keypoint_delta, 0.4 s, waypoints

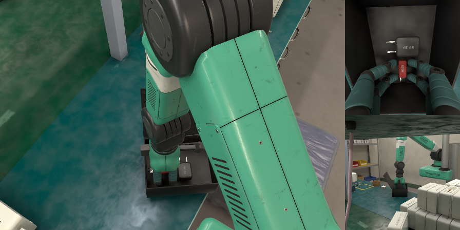R 7 746 288, 0 100 0, 8 0 -100, 22, tips 18 -18 147, 18 19 146, -18 19 146, -18 -19 146. Camera 765, 3 86 52, 100 -4 0

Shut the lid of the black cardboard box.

R499493501499500504500500495t500500500i500501500m500500500r500499500
